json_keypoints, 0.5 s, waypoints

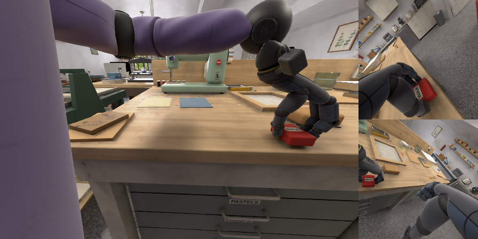R 435 -112 199, 0 0 -100, 98 -18 0, 83, tips 17 -11 104, 26 92 107, 7 92 107. L 550 69 26, 0 0 -100, -68 73 0, 40, tips 17 -11 106, 26 -67 107, 7 -67 107. Camera 233 68 145, 62 68 -40, 74 -68 0
{"right": {"points": [435.2, -112.4, 319.3, 384.9, -102.6, 199.3, 485.7, -121.6, 199.3], "thumb": [16.7, -10.8, 104.2], "index": [26.3, 91.8, 106.6], "middle": [7.2, 91.8, 106.6]}, "left": {"points": [549.5, 68.8, 145.8, 529.4, 90.9, 25.8, 570.5, 46.7, 25.9], "thumb": [16.7, -10.9, 105.7], "index": [26.3, -66.8, 106.9], "middle": [7.2, -66.8, 106.9]}}

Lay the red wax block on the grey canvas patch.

{"right": {"points": [436.5, -111.5, 320.1, 385.9, -102.7, 200.1, 486.7, -121.4, 200.0]}, "left": {"points": [549.0, 75.9, 180.8, 534.9, 91.9, 60.8, 564.4, 60.1, 60.9], "thumb": [18.9, -35.8, 100.7], "index": [26.3, -49.4, 101.6], "middle": [7.2, -57.5, 104.7]}}
